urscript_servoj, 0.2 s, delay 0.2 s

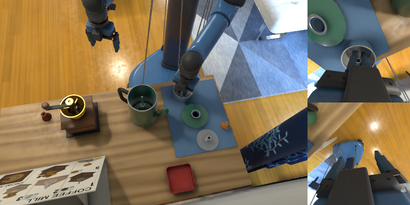R joints 6 -11 121 0 -110 -5, 358 -243 968, 0 0 -100, 0 -100 0, 94. L joints -17 -3 88 0 -86 0, 399 117 833, 0 0 -100, -30 -96 0, 16. Torso joints 817. Base. Camera 897 102 1739, -41 -9 -91, -28 96 2
servoj([0.0982, -0.1921, 2.1124, -0.0004, -1.9176, -0.0942]) # right
rq_move(0) # right
servoj([-0.3009, -0.0463, 1.5419, -0.0023, -1.4953, 0.0007]) # left
rq_move(211) # left
set_torso([0.817])
set_base([0.000, 0.000, 0.0000])

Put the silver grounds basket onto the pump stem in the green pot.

servoj([-0.3032, -0.0579, 1.6247, -0.0025, -1.5666, 0.0028]) # left
rq_move(255) # left
set_base([0.000, 0.000, 0.0001])
